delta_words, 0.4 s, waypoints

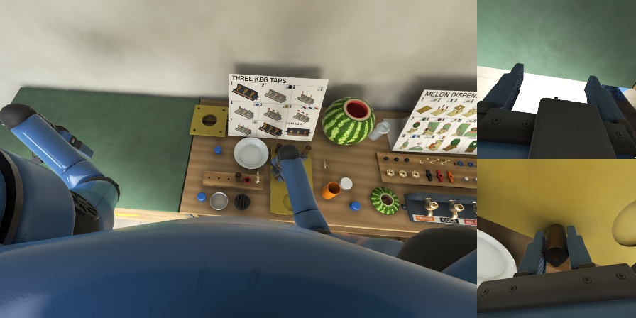R 177 908 323, 0 100 1, 53 1 -85, 32. L -601 717 344, 0 100 0, 100 0 -9, 94. Base. Camera 954, 0 91 41, 100 0 0

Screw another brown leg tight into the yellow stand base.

R right 0 cw 27 close 10 L right 0 B500500500
